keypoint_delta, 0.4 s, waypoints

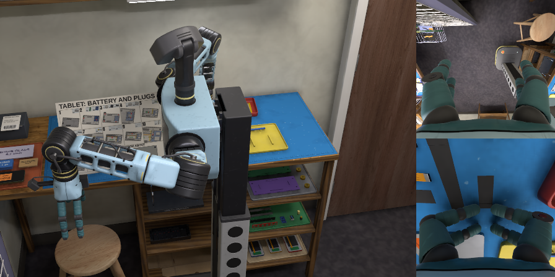R 1 1380 2015, 1 100 -5, 98 0 22, 14, tips 19 -15 109, 19 15 109, -19 15 109, -19 -15 109. L -335 937 959, 0 100 0, -16 0 99, 112, tips 19 66 131, 19 -66 131, -19 -66 131, -19 66 131. Base. Camera 2227, 0 59 81, 100 -1 0

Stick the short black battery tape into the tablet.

R500501500505501502496501500t500500500i500500500m500500500r500500500 L500500500 B500500500
